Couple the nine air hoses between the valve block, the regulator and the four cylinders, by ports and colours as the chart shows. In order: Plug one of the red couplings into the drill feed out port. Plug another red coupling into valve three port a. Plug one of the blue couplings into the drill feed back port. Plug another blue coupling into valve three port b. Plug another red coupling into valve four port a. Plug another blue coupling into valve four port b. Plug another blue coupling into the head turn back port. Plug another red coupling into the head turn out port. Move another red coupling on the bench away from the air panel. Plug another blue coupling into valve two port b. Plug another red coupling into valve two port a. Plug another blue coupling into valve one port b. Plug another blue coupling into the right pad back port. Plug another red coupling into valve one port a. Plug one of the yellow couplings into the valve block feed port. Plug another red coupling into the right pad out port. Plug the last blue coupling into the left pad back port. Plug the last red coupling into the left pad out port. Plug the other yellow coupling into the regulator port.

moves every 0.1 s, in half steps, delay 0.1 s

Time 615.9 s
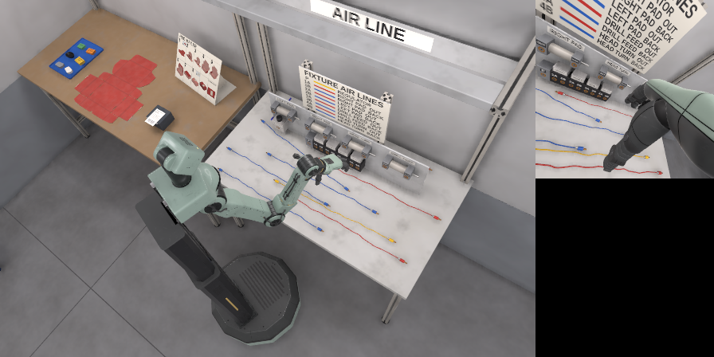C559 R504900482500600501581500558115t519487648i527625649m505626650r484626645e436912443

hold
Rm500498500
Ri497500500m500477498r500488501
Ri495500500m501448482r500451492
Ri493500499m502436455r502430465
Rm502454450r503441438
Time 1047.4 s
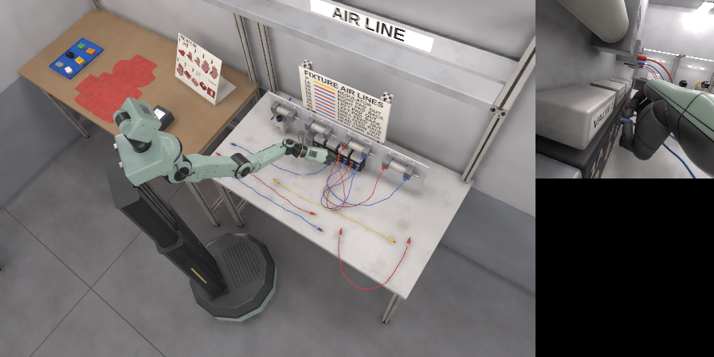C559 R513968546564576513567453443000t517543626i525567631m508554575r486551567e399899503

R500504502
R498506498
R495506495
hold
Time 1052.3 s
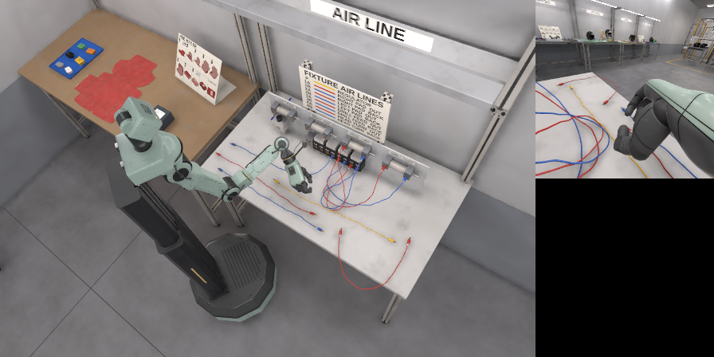C559 R481944488550586485487491401012t522535629i523578630m508553590r487549579e382915480

R492536443509530507500
R495546446509528505500
R496550452509526505500
R495546460507522503500
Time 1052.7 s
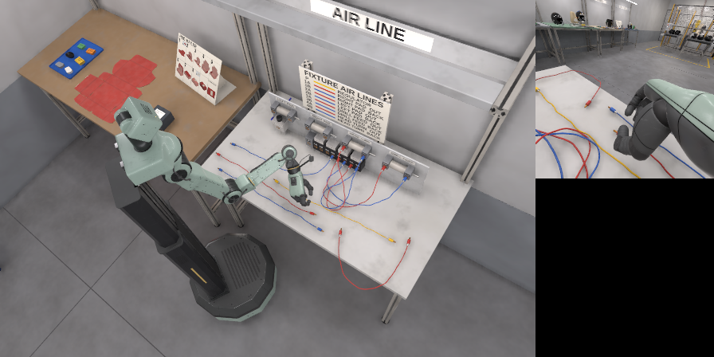C559 R479954475543589482466497406012t522535629i523578630m508553590r487549579e385914477

R497536472505516503500
R497524482504512501500
R499512492
hold
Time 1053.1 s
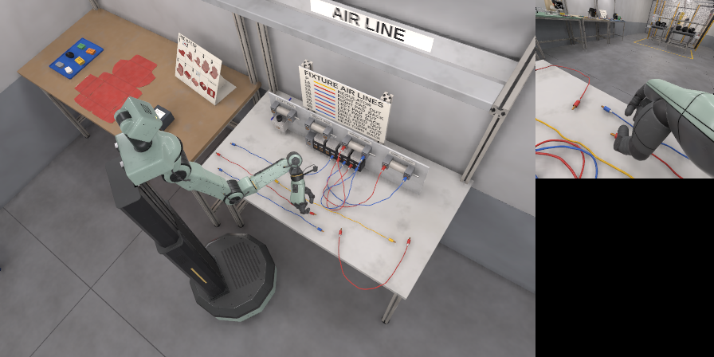C559 R478960471540590481457500409012t522535629i523578630m508553590r487549579e386914476

hold
hold
R500504500
R500518500e502516500
R500534500e502534500
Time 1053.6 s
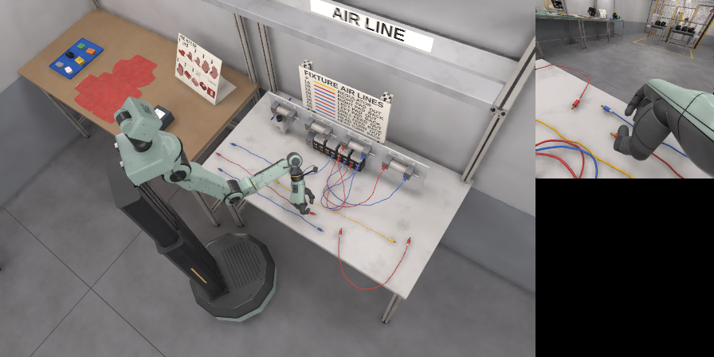C559 R478962471540590481458500409012t522535629i523578630m508553590r487549579e386915476

R500544500e500542500
R500548500e500540500
R500542500e500538500
R500534500e502538500
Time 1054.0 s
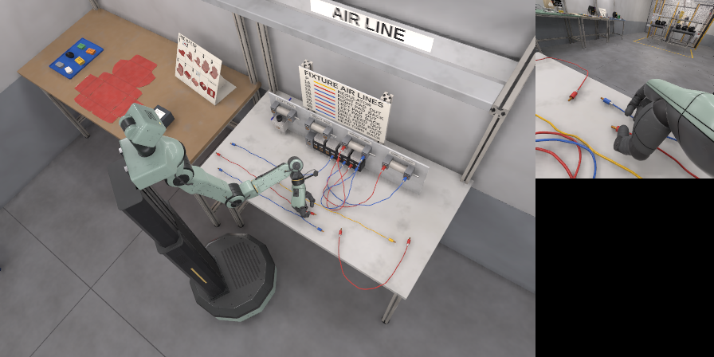C559 R478972471540590481458500409012t522535629i523578630m508553590r487549579e386924476

R500522500e502538500
hold
hold
hold
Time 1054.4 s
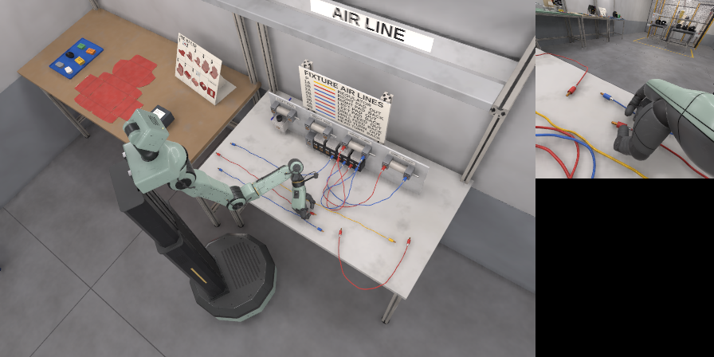C559 R478974471540590481458500409012t522535629i523578630m508553590r487549579e386929476

hold
hold
R500506500
R500510500
R500512500
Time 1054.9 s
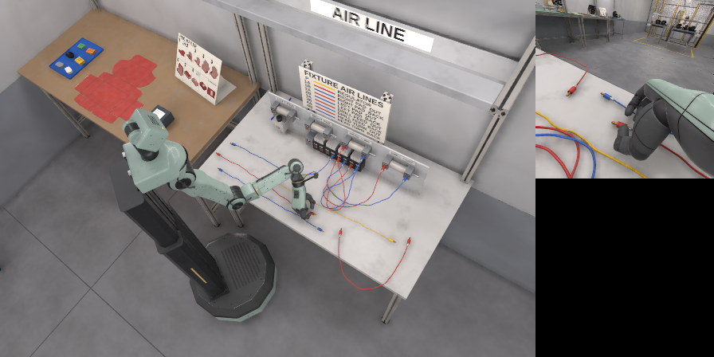C559 R478975471540590481458500409012t522535629i523578630m508553590r487549579e386929476

R500512500
R500514500
R500514500
R500512500
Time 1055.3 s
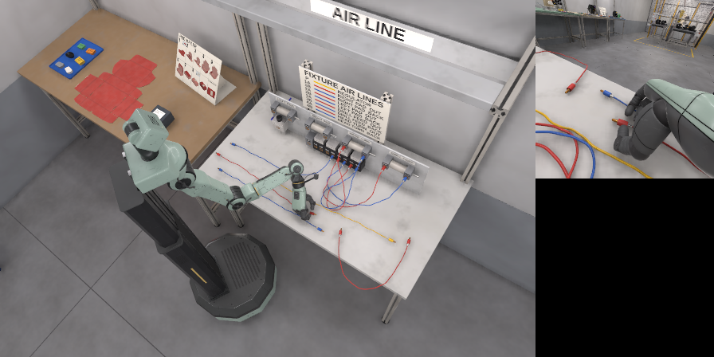C559 R478978471540590481458500409012t522535629i523578630m508553590r487549579e386929476

R500508500502500500500
R500504500
hold
hold
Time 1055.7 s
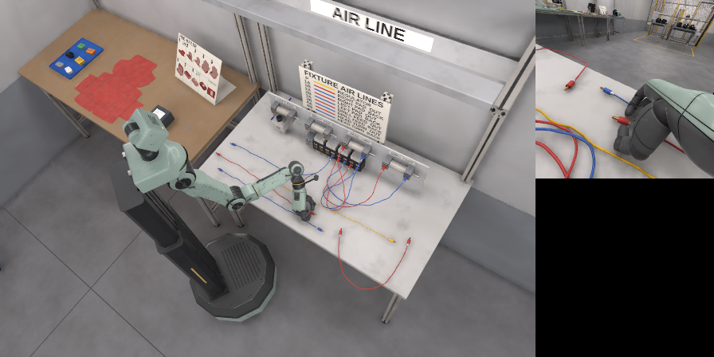C559 R478980471540590482458500409012t522535629i523578630m508553590r487549579e386929476

hold
R500504500
hold
R500504500
hold
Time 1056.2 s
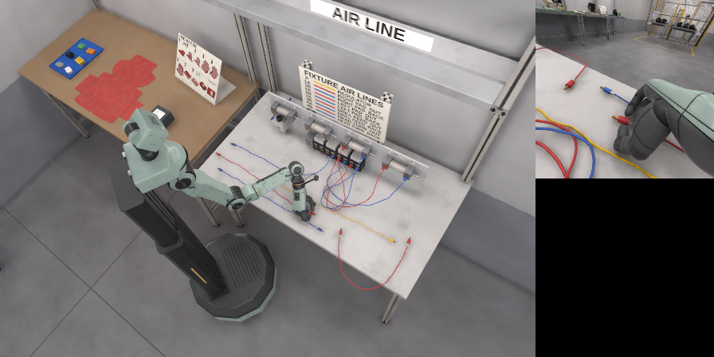C559 R478980471540590482458501409012t522535628i523578630m508553590r487549579e386929476

R500504500
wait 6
Rt500502500i501497500
Rt500504500i501495500
R500502500
Ri500495500
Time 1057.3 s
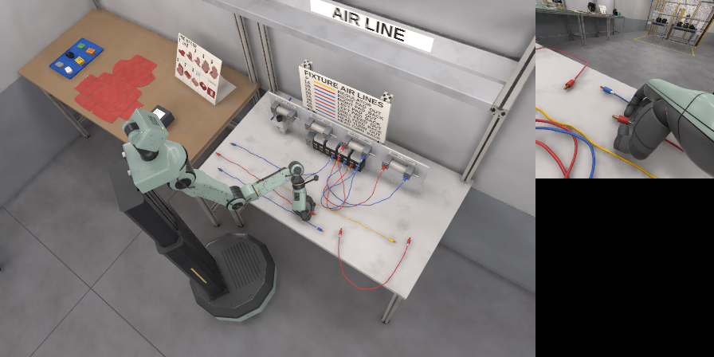C559 R478981471540590482458501409007t523538628i524574630m508553590r487549579e386929476

Ri500495500
Rt499502500
R500504500i500495500
Rt499503500i500500501
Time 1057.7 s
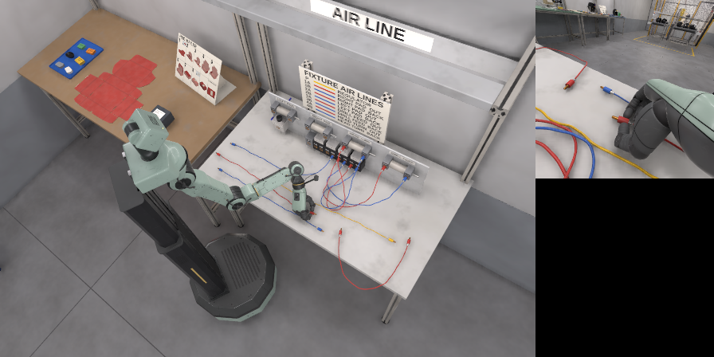C559 R478981471540590482458501409003t523539628i524569630m508553590r487549579e386929476

R500502500t499500500i500499500m500500499
Rt500502499i501498498m500500496r500500497
hold
Rt500503499i500496498m500500496r500500496
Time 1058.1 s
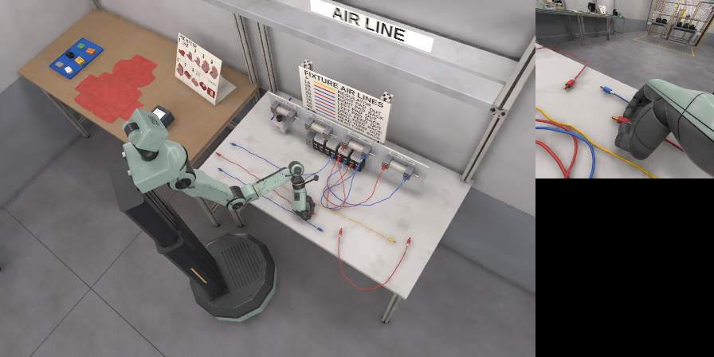C559 R478981471540590482458501409002t523540628i525569630m508553586r487549577e386929476

Ri500496499m500500496r500500497
Rm500500496r500500497
Rm500500496r500500497
Rm500500496r500501497
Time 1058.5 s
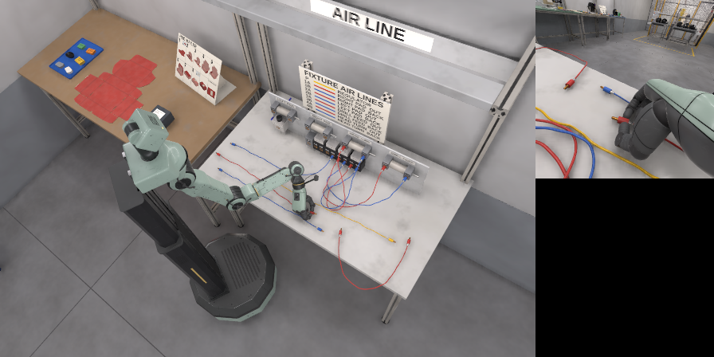C559 R478981471540590482458501409001t523540628i525568630m508553582r487549573e386929476

Rr500501497
R500500500t500506498i501495498r500501498
R502494500t501510496i502491495r500501498
R502490500m500501498r500501498
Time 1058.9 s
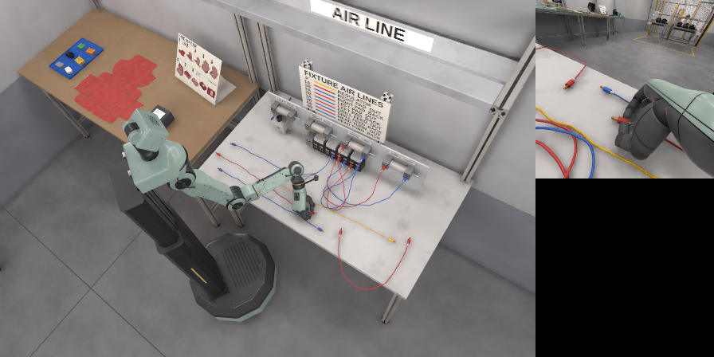C559 R478980471540590482458500409000t522541628i525568630m508553579r487550570e386929476

R500486500t501506498i501494498m500501497r500501498
R500486500t501505499i501495499r500501498
R500484500
R500484498t501505498i500495497
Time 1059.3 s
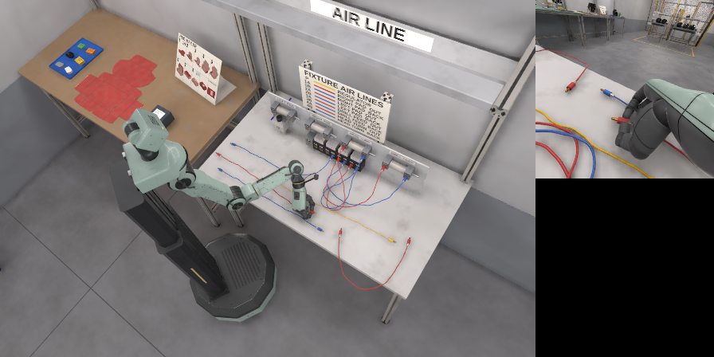C559 R478977471540590482458501409001t522541629i525567631m508554576r487551568e386929476

R500484500i500495497
R500488500
hold
hold
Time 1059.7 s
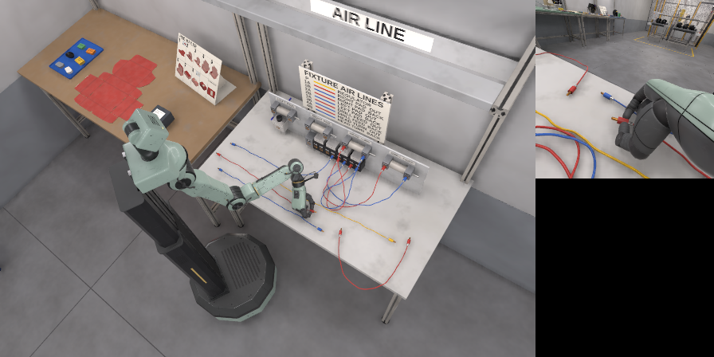C559 R478975471540590482458501409001t522541629i524567631m508554576r487551567e386929476

hold
R498490502498498500500
R495478507498494500500
R490464512498490498500
R486454515495486497500
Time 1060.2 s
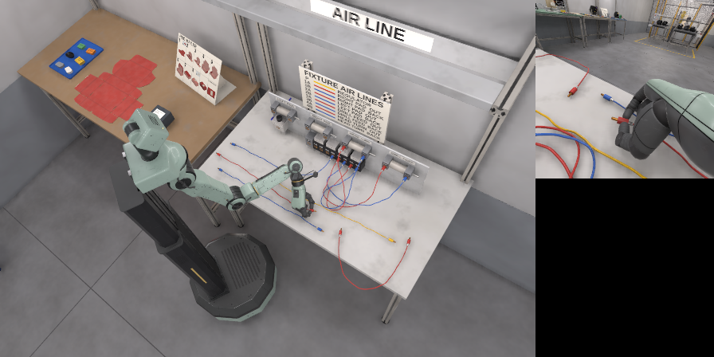C559 R478971472541589482460500408001t522541629i524567631m508554576r487551567e384930476

R483444519493482495500t501506497
R484438523493480495500t501507497i501494497
R482438527491480495500t502508496i502492496
R482438527491480495500t502509496i502491495
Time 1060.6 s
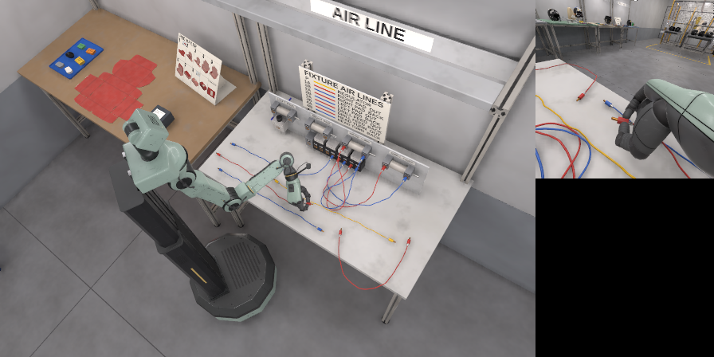C559 R474958477546587484474496404001t522541628i525567631m508554576r487551567e379931476

R482438527493480495500t502511495i502490494
R482436527493480495500t502512495i502490494
R482436527493480495500
R482436527493482495500
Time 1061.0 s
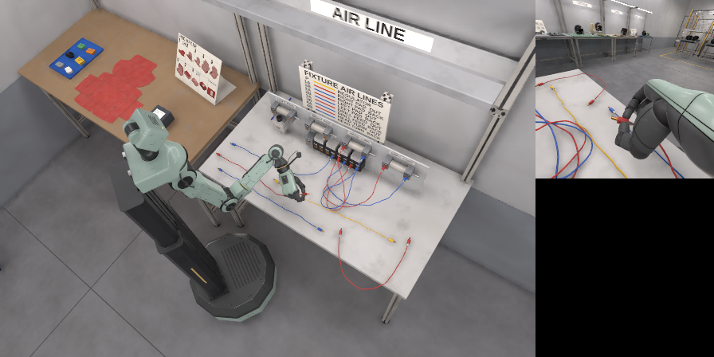C559 R471944483551585487489491401000t523541628i526567631m508554576r487551567e375932476

R483438529493482497500
R483438531493482497500
R485440531493482495500
R485440531493482495500
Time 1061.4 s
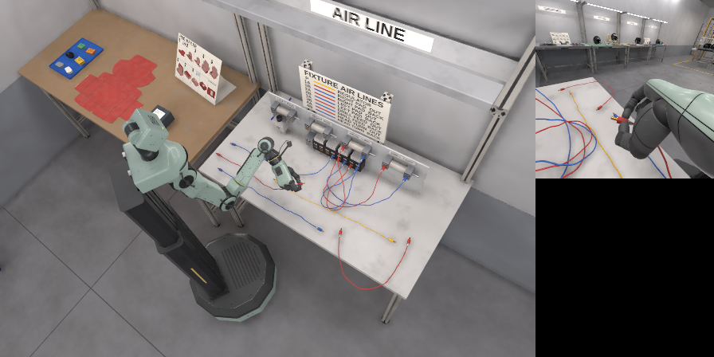C559 R467930490555583490503487401000t523541629i527567631m508554576r487551567e373932479

R486440535493480495500
R488442537493478495500
R493448540491476495500
R500458545491474495500
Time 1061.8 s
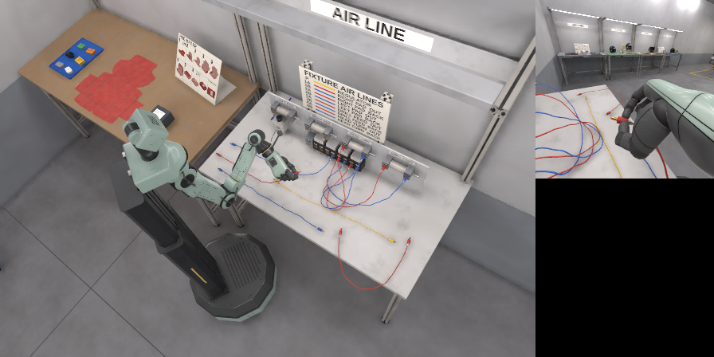C559 R464916498559580495518481404000t523541629i527567631m508554576r487551567e373932482

R508480545489472494500
R516502546489472494500
R525518551489472496500
R532528553489472498500
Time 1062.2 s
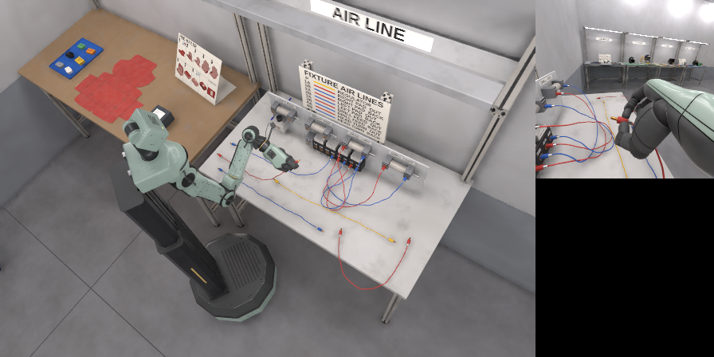C559 R467913508563578501537471411000t523541629i527567631m508554576r487551567e371932482

R533534553489474498500
R533536553489474496500
R533540549489474496500
R530542546489474496500
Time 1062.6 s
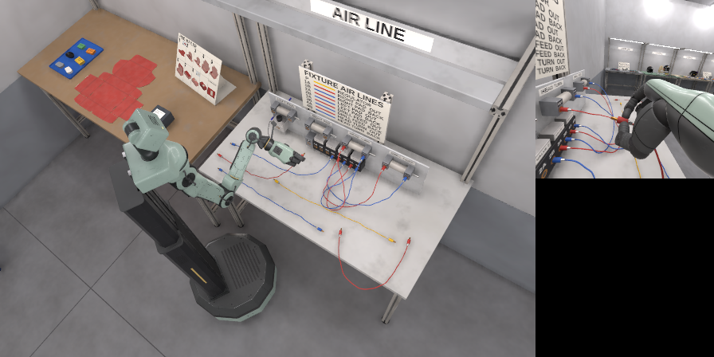C559 R474921520563577506553463423000t523541629i527567631m508554576r487551567e370932482

R528548536493482497500
R527558528498490498500
R526564522498494498500
R525568516498494500500
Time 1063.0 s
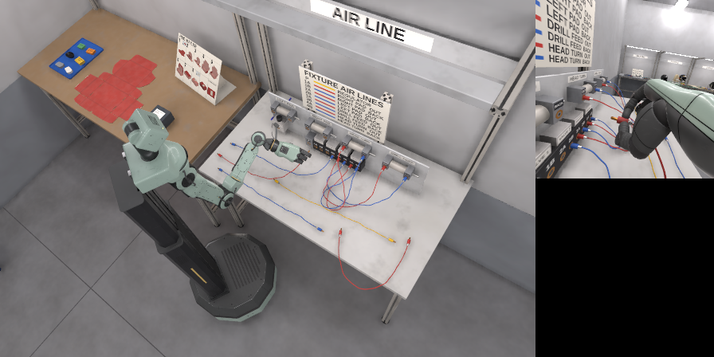C559 R481932528563577509560458432000t523541629i527567631m508554576r487551567e370932481

R524568510498494500500
R523568506498496500500
R522570508498496498500
R522570510498496498500t503512494
